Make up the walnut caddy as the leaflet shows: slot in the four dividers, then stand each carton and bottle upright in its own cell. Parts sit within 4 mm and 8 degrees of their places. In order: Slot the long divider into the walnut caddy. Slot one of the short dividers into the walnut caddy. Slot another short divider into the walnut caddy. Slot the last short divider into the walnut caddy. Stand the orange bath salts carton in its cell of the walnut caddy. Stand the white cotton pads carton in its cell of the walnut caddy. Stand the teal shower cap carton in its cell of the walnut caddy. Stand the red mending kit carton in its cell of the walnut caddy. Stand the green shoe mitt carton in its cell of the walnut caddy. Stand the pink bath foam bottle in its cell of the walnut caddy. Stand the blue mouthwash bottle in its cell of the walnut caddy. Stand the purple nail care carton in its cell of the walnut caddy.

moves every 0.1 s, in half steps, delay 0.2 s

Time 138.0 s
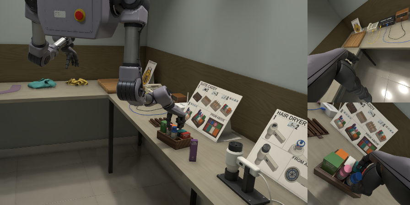C516 R534643626500600499583500555051t515514624i524580625m505580625r489541563l473539556e478574543 L368587742500600500469500405096t515512623i526395624m505394625r484394622l460398603e352559642

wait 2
R500498500
R500496500
R500488500
R500474500
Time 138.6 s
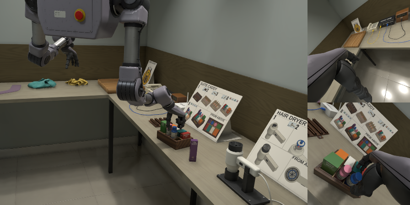C516 R534643626500600499583500555055t515512624i524582625m505582625r489540566l473538559e478574543 L368587742500600500469500405096t515512623i526395624m505394625r484394622l460398603e352559642

R499466498
R501468497
R508476483499506498500
R519490459500516500500
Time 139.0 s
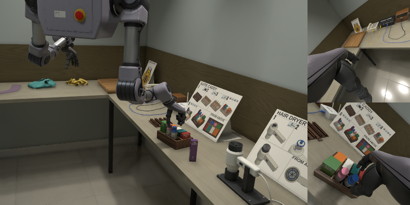C516 R534637626500600499583500555055t515512624i524582625m505582625r489540566l473538559e477573541 L368587742500600500469500405096t515512623i526395624m505394625r484394622l460398603e352559642

R533498429500528500500
R548500401500538500500
R556500384500546500500
R558500375502550499500
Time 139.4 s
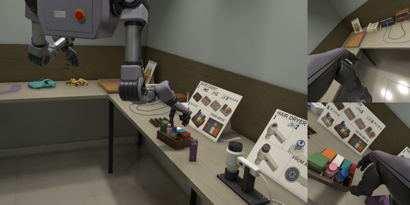C516 R539635615501600499591500542055t515512624i524582625m505582625r489540566l473538559e481571535 L368587743500600500469500405096t515512623i526395624m505394625r484394622l460398603e352559642

R554500387502546499500
R546500404500538500500
R534500434500528500500
R518502465500514500500
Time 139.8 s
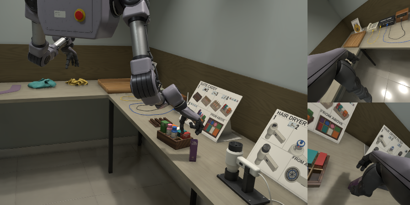C516 R551635590500600500600500509055t515512624i524582625m505582625r489540566l473538559e493563518 L368587742500600500469500405096t515512623i526395624m505394625r484394622l460398603e352559642

R506502487500506500500
hold
hold
hold
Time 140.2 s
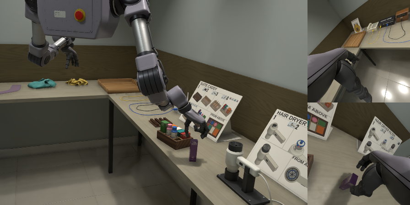C516 R555635583500600501600500498055t515512624i524582625m505582625r489540566l473538559e499558512 L368587742500600500469500405096t515512623i526395624m505394625r484394622l460398603e352559642

R497520499497498499500t500504500i500496500m500497500
R496540500t500506500i500495500m500495500
R497540502i500495500m500495500
R499528503t500504500i500495500m500495500
R502514499t500504500i500496500m500495500
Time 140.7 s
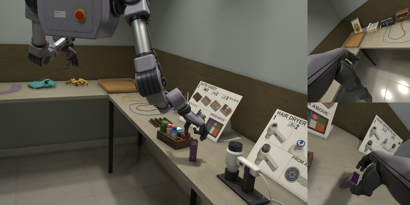C516 R554640582500600499600500499050t515515624i523579625m505579625r489540566l473538559e497560514 L368587742500600500469500405096t515512623i526395624m505394625r484394622l460398603e352559642

Ri500496500m500495500
Rt500503500i500496500m500495500
R500500500t500503500i500496500m500495500
Rt500504500i500496500m500495500
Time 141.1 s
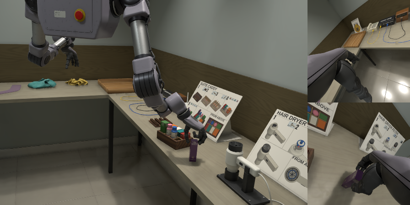C516 R554643583500600499600500499039t515520624i523574625m505573625r489540566l473538559e495561516 L368587742500600500469500405096t515512623i526395624m505394625r484394622l460398603e352559642

Ri500496500m500495500
Rt500504500i500496500m500495500
Rt500499500i500496500m500501500
Rt500501500i500501500m500499499
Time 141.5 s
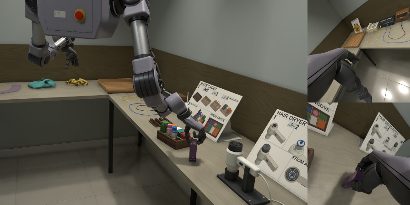C516 R554643583500600499600500499031t515522624i522569625m505568625r489540566l473538559e495561516 L368587742500600500469500405096t515512623i526395624m505394625r484394622l460398603e352559642

Rt501515496i500495498m500493497r500500499l500500499
Rt503530491i499488496m500486494r500500497l500500497
Rt504537486i499483494m500482492
R500496500t504534487i499483495r500500497
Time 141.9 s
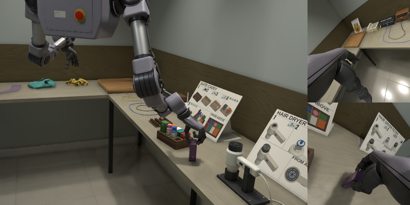C516 R554643583500600499600500499030t515523624i522568625m505567625r489540565l473538559e495561516 L368587742500600500469500405096t515512623i526395624m505394625r484394622l460398603e352559642

R500490500i499482495m500482493r500500497l500500498
R500480500t504533487l500500498
R500470500r500500497l500500498
R500460500m500482492r500501497l500501498
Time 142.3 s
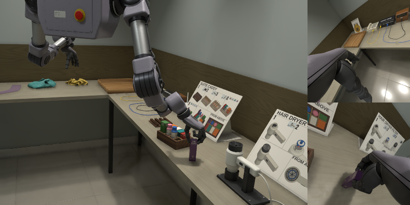C516 R554642583500600499600500499026t515526624i522567625m505567625r489540562l473538556e496561516 L368587742500600500469500405096t515512623i526395624m505394625r484394622l460398603e352559642

R500454500
R500468500r500501498l500501498
hold
hold
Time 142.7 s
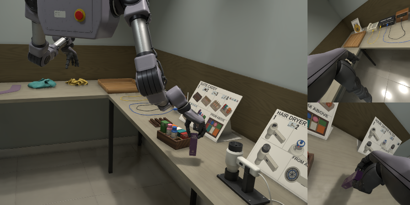C516 R554634583500600500600500499026t515526624i522567625m505566625r488541558l473539553e498558512 L368587742500600500469500405096t515512623i526395624m505394625r484394622l460398603e352559642

Rr500501499l500501498
R499498503500498500500
R495482518503492501500
R489460538505480504500
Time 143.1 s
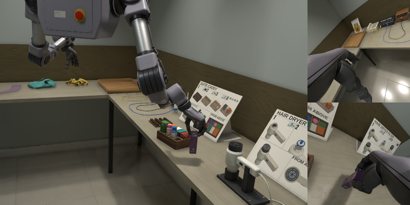C516 R554633583500600499600500499026t515526624i522567625m505566625r488542557l472540551e499557512 L368587742500600500469500405096t515512623i526395624m505394625r484394622l460398603e352559642

R478434571510462508500
R469414600512448511500
R462426616514440515500
R464450615512440516500
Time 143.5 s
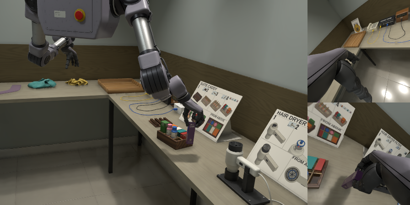C516 R550622594496600504598503520026t515526624i522567625m505566625r488542556l472540550e502555511 L368587742500600500469500405096t515512623i526395624m505394625r484394622l460398603e352559642

R474476585509456514500
R483492556505470508500
R492500524503486505500
R497502507
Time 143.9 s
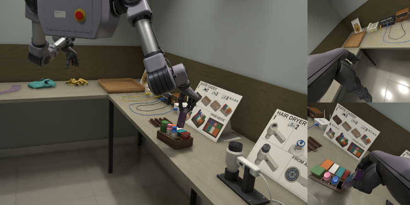C516 R543613615484598508583509555026t515526624i522567625m505566625r488542556l472540550e508558518 L368587743500600500469500405096t515512623i526395624m505394625r484394622l460398603e352559642

hold
hold
R500528500
R500558500
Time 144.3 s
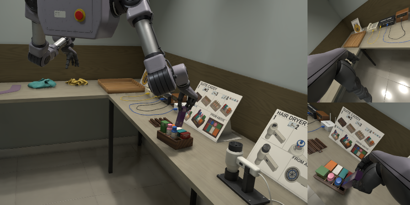C516 R543613617483598508581510558026t515526624i522567625m505566625r488542556l472540550e508559520 L368587742500600500469500405096t515512623i526395624m505394625r484394622l460398603e352559642

R498568501
R500562500
R502546499
R500526500
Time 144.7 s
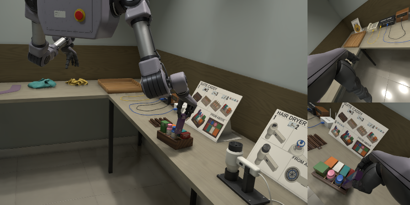C516 R543625617482598508581510558026t515526624i522567625m505566625r488542556l472540550e503563522 L368587742500600500469500405096t515512623i526395624m505394625r484394622l460398603e352559642

R502516499
R502512499
R506508498
R509506499501500497500
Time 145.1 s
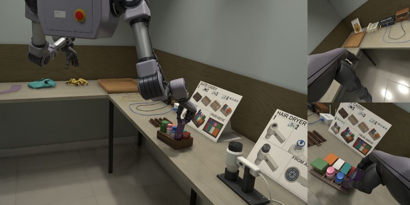C516 R543631617482598508581510558026t515526624i522567625m505566625r488542556l472540550e500565525 L368587742500600500469500405096t515512623i526395624m505394625r484394622l460398603e352559642

R499512503496500490500
R484518508494500483500
R471528511492500479500
R473534510491500478500
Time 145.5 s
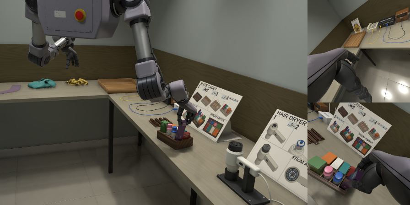C516 R543633617487599506581507558026t515526624i522567625m505566625r488542556l472540550e498566526 L368587742500600500469500405096t515512623i526395624m505394625r484394622l460398603e352559642

R481532507495500484500
R490526504497500492500
R498516501
R500510500
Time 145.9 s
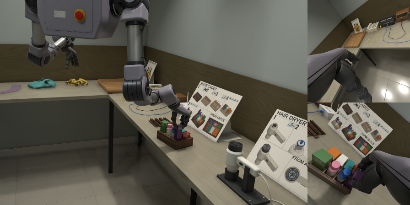C516 R539639619500600501582500558026t515526624i522567625m505566625r488542556l472540550e485571533 L367587743500600500469500405096t515512623i526395624m505394625r484394622l460398603e352559642

hold
hold
hold
hold
Rt501517495i499491497m500491496
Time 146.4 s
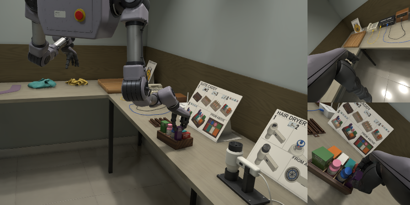C516 R539641619500600501582499558026t515526624i522567625m505566625r488542556l472540550e484571534 L368587742500600500469500405096t515512623i526395624m505394625r484394622l460398603e352559642

R500500500t500499500i500499500m500499500
Ri500501500m500501500
hold
Rt500501500i500501500m500501500
Ri500501500m500501500
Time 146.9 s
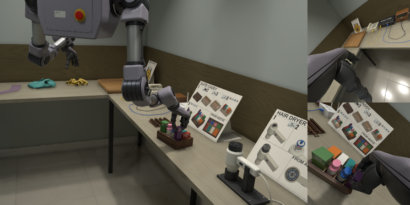C516 R539641619500600501582499558031t515522624i522568625m505568625r488542556l472540550e484571534 L368587742500600500469500405096t515512623i526395624m505394625r484394622l460398603e352559642

Rt500496500i500505500m500505500
Rt501493500i501509500m500509500r500499505l500499504
Rt501493500r500498506l501498506
Rt500496500i500504500m500504500r500498507l501498506
Rt500499500r500499505l500499505
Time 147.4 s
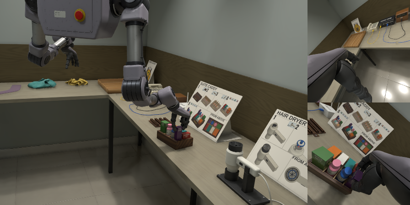C516 R539641619500600501582499558038t515520624i523573625m505573625r488542557l472540551e484571534 L368587742500600500469500405096t515512623i526395624m505394625r484394622l460398603e352559642

Rt500501500
Rr500500502l500500502
R500498500
Rr500500501
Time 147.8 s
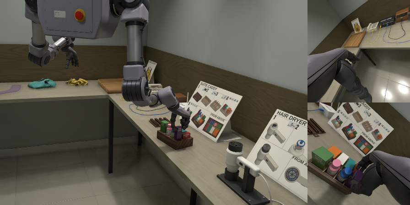C516 R539641619500600501582499558046t515516624i523577625m505577625r489540565l473538558e484571534 L368587742500600500469500405096t515512623i526395624m505394625r484394622l460398603e352559642

R500496500
R500490500
R500478500
R500458500
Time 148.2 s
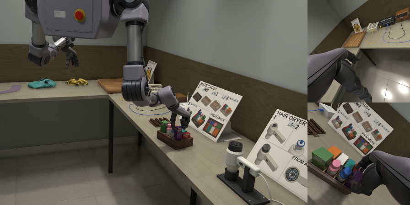C516 R539640619500600501582499558045t515517624i523577625m505577625r489540566l473538559e484571534 L368587742500600500469500405096t515512623i526395624m505394625r484394622l460398603e352559642

R500434500
R491418496
R474412488
R454424480498500501500
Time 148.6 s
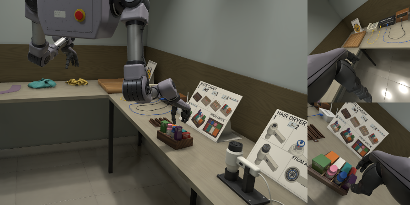C516 R539629619501600501582499558045t515517624i523577625m505577625r489540566l473538559e484570531 L368587742500600500469500405096t515512623i526395624m505394625r484394622l460398603e352559642

R435444472
R435468472
R451488479
R474498488
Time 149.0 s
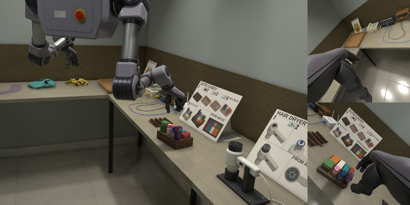C516 R528614614500600501582499557045t515517624i523577625m505577625r489540566l473538559e475568526 L368587742500600500469500405096t515512623i526395624m505394625r484394622l460398603e352559642

R491502496
hold
hold
R500500500
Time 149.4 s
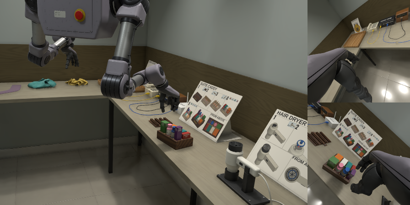C516 R523614612500600501582499557045t515517624i523577625m505577625r489540566l473538559e465566525 L368587742500600500469500405096t515512623i526395624m505394625r484394622l460398603e352559642

hold
hold
hold
hold
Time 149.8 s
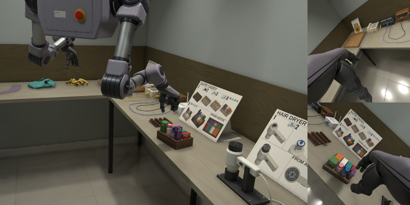C516 R523614612500600501582500558045t515517624i523577625m505577625r489540566l473538559e465566525 L368587742500600500469500405096t515512623i526395624m505394625r484394622l460398603e352559642

hold
hold
hold
hold
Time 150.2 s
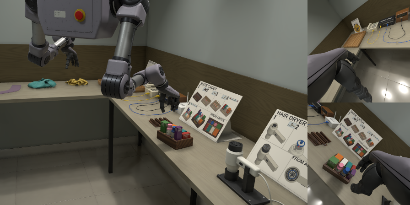C516 R523614612500600501582500558045t515517624i523577625m505577625r489540566l473538559e465566525 L368587742500600500469500405096t515512623i526395624m505394625r484394622l460398603e352559642

done
